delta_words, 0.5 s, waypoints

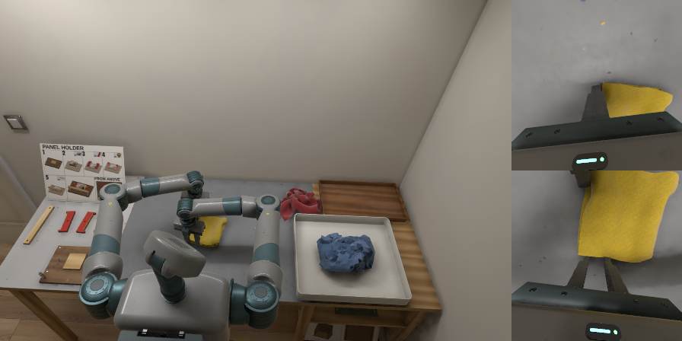R -272 1336 863, 0 100 0, 97 0 -25, 36. L -278 1335 1023, -8 100 0, 100 8 -1, 0. Base. Camera 1349, 1 70 71, 100 -2 0

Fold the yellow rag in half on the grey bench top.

R down 3 tipaway 0 open 1 L right 3 up 3 away 1 tipright 1 B500500500
